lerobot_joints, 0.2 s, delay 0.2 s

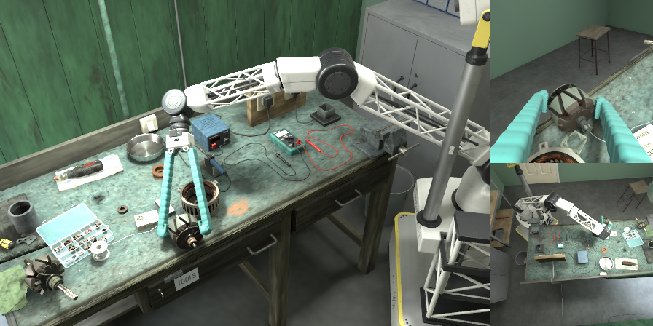R joints -101 55 52 52 83 92, -464 1007 56, -75 -20 -63, -7 97 -24, 111. Torso joints 230. Camera -1453 581 1199, 75 17 -64, 20 -98 -3
{"j1.pos": -101.2, "j2.pos": 55.0, "j3.pos": 51.8, "j4.pos": 51.6, "j5.pos": 82.6, "j6.pos": 91.9, "grip.pos": 59, "t1.pos": 229.6}

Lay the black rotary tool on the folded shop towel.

{"j1.pos": -101.1, "j2.pos": 55.1, "j3.pos": 51.7, "j4.pos": 51.9, "j5.pos": 82.1, "j6.pos": 91.1, "grip.pos": 50, "t1.pos": 229.6}
